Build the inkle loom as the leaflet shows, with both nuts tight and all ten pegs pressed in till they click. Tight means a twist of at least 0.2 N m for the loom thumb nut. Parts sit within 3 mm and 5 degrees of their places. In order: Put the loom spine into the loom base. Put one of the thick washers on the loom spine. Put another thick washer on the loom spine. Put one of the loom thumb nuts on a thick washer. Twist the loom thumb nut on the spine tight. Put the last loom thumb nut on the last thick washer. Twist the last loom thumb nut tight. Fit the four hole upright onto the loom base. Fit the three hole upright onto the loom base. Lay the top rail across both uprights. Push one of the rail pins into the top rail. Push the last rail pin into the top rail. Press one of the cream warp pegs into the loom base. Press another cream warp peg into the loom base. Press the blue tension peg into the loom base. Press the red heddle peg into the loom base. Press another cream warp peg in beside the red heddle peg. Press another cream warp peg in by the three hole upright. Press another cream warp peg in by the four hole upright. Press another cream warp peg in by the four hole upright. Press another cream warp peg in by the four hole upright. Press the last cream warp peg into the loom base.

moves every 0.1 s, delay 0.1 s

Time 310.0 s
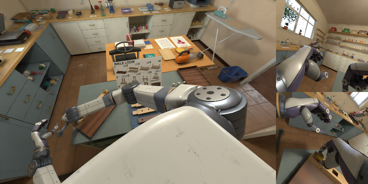C555 R392664298496600498405497530009t507530625i522563626m507545569r490542562l478541555e495601319 L364651293511531594579555473046t515484624i520423625m504423625r487422621l472420609e441633195

Rt509512497
Rt504499500i498502500
Rt502496499i500504499
Rt500496499i501504499
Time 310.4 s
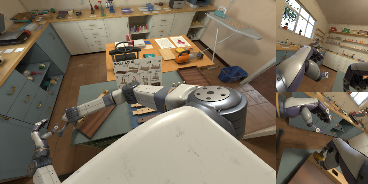C555 R392664298496600498405497530012t514528625i515565626m507545569r490542562l478541555e495601319 L364651293511531594579555473046t515484624i520423625m504423625r487422621l472420609e440633195

Rt495498500i505502500
Rt489502500i511499500
Rt485506500i514494500
Rt489509500i511492500
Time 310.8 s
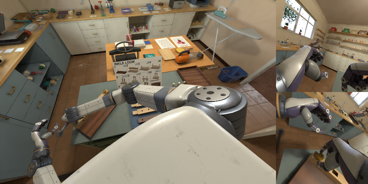C555 R392664298496600498405497530017t510525625i521568625m507545569r490542562l478541555e495601319 L364651293511531594579555473046t515484624i520423625m504423625r487422621l472420609e441633196

Rt496509500i504492500
Rt505511499i497490498
Rt509512499i493489497
Rt510507500
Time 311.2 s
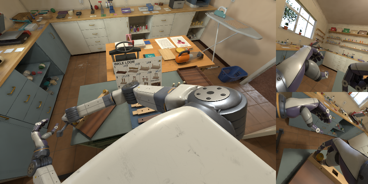C555 R392664298496600498405497530004t500534625i531560625m507545569r490542562l478541555e495601319 L364651293511531594579555473046t515484624i520423625m504423625r487422621l472420609e441633195

Rt510506500i495492498
Rt511506499i495492497
Rt511507498i494492496
Rt511507498i493492496
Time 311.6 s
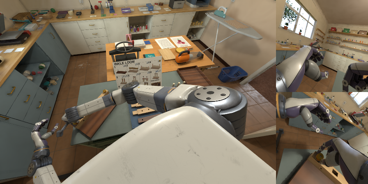C555 R392664298496600498405497530003t502534625i528560626m507545569r490542562l478541555e495601319 L364651293511531594579555473046t515484624i520423625m504423625r487422621l472420609e441633195

Rt512508497i494491496
Rt512509497i494490497
Rt511510497i495490497
Rt509511497
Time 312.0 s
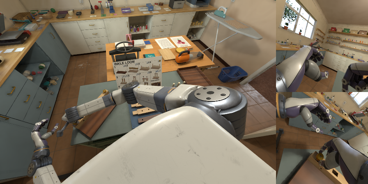C555 R392664298496600498405497530009t508531625i521564625m507545569r490542562l478541555e495601319 L364651293511531594579555473046t515484624i520423625m504423625r487422621l472420609e441633195

Rt503500500i497500500
Rt502497500i499503500
Rt501496500i500504500
Rt497497499i503503499
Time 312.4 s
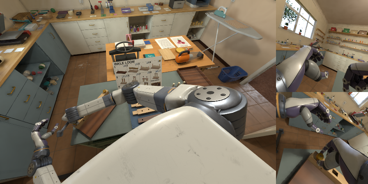C555 R392664298496600498405497530013t514528625i515566626m507545569r490542562l478541555e495601319 L364651293511531594579555473046t515484624i520423625m504423625r487422621l472420609e441633195

Rt491500500i509500500
Rt486504500i513496500
Rt486507500i513493500
Rt493509500i507492500
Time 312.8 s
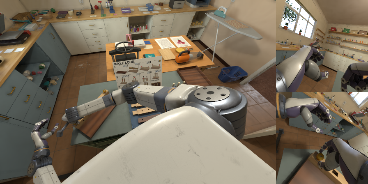C555 R392664298496600498405497530016t509525625i521568625m507545569r490542562l478541555e495601319 L364651293511531594579555473046t515484624i520423625m504423625r487422621l472420609e441633195

Rt502510499i500491498
Rt508512499i494489497
Rt509511499i493489497
Rt509506500i494492498
